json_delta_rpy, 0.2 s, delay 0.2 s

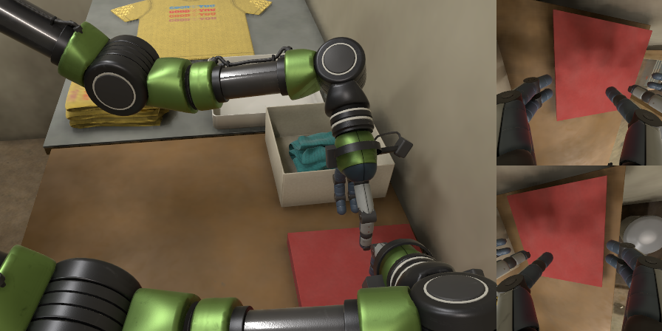R 741 -223 81, 9 29 -95, 1 -96 -29, 80, tips 0 -49 146, 12 48 147, -12 47 147. L 743 -76 81, 8 -30 -95, -4 -96 29, 80, tips 0 49 146, 12 -48 147, -12 -48 147. Base. Camera 527 -525 636, 8 73 -68, 99 -11 -1

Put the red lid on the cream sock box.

{"right": {"position": {"x": 0.0, "y": 0.2, "z": -0.5}, "grip": 0.64}}
